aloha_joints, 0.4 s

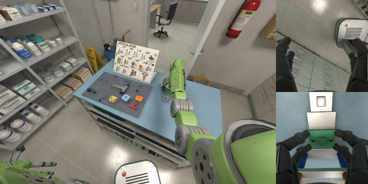R joints 18 34 26 47 129 135 55, 615 -366 43, 0 0 -100, 54 84 0, 49, tips 19 -32 146, 18 33 146, -18 33 146, -18 -32 146. L joints 66 -51 91 78 106 164 131, 202 462 87, 0 0 -100, 0 -100 0, 126, tips 18 74 147, 18 -74 147, -18 -74 147, -18 74 147. Torso joints 752. Base. Head -10 50. Camera 109 -14 694, 63 -11 -77, -17 -98 0
[1.144, -0.895, 1.592, 1.361, 1.850, 2.857, 2.278, 1.00, 0.018, 0.074, 0.147, 0.018, -0.074, 0.147, -0.018, -0.074, 0.147, -0.018, 0.074, 0.147, 0.306, 0.588, 0.454, 0.813, 2.258, 2.363, 0.954, 0.39, 0.019, -0.032, 0.146, 0.018, 0.033, 0.146, -0.018, 0.033, 0.146, -0.018, -0.032, 0.146, 0.752, 0.000, 0.000, 0.000, -0.174, 0.877]

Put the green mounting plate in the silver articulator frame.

[1.144, -0.894, 1.591, 1.361, 1.851, 2.857, 2.277, 1.00, 0.018, 0.074, 0.147, 0.018, -0.074, 0.147, -0.018, -0.074, 0.147, -0.018, 0.074, 0.147, 0.304, 0.581, 0.450, 0.825, 2.260, 2.349, 0.972, 0.27, 0.018, 0.000, 0.134, 0.018, -0.013, 0.125, -0.018, -0.012, 0.126, -0.018, 0.013, 0.126, 0.752, 0.000, 0.000, 0.000, -0.173, 0.877]
